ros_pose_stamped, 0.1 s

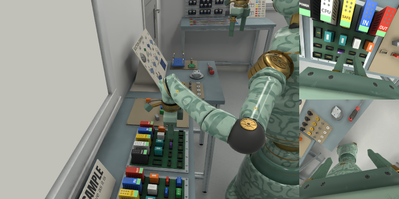R 392 -122 304, 0 0 -100, 0 -100 0, 110. L 318 502 54, 1 0 -100, 60 -80 0, 27. Base. Camera -103 999 621, 62 -58 -53, -71 -70 -6
right_pose: {position: {x: 0.3922, y: -0.1223, z: 0.3045}, orientation: {x: 1.000, y: 0.000, z: 0.000, w: 0.000}}
right_gripper: {position: 0.1100}
left_pose: {position: {x: 0.3184, y: 0.5016, z: 0.0542}, orientation: {x: -0.948, y: -0.318, z: -0.003, w: 0.000}}
left_gripper: {position: 0.0267}
base: {forward: 0.0000, left: 0.0000, turn_left: 0.000}

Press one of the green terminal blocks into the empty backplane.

right_pose: {position: {x: 0.3929, y: -0.1224, z: 0.3041}, orientation: {x: 1.000, y: 0.000, z: 0.000, w: 0.000}}
left_pose: {position: {x: 0.3536, y: 0.4574, z: 0.0577}, orientation: {x: -0.945, y: -0.326, z: -0.003, w: 0.000}}
left_gripper: {position: 0.0327}
base: {forward: 0.0001, left: 0.0002, turn_left: 0.000}
